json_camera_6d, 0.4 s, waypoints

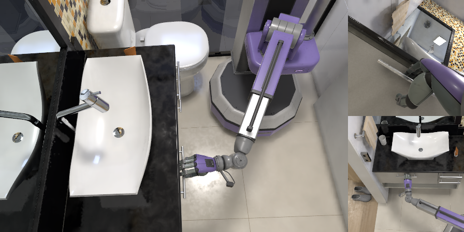R 37 237 1104, -84 39 38, -51 -35 -78, 53, tips 15 15 122, 21 81 123, 3 85 123, -13 87 120, -28 82 106. Camera 1307, -6 -42 -91
{"arm": {"position": [0.037, 0.237, 1.104], "rotation": [0.172, 0.853, -0.492, -0.513, -0.348, -0.784], "gripper": 0.053, "thumb": [0.015, 0.015, 0.122], "index": [0.021, 0.081, 0.123], "middle": [0.003, 0.085, 0.123], "ring": [-0.013, 0.087, 0.120], "little": [-0.028, 0.082, 0.106]}}

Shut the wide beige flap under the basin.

{"arm": {"position": [0.032, 0.237, 1.104], "rotation": [0.173, 0.852, -0.494, -0.524, -0.345, -0.778], "gripper": 0.055, "thumb": [0.015, 0.015, 0.122], "index": [0.021, 0.080, 0.123], "middle": [0.004, 0.090, 0.124], "ring": [-0.013, 0.080, 0.120], "little": [-0.028, 0.082, 0.106]}}
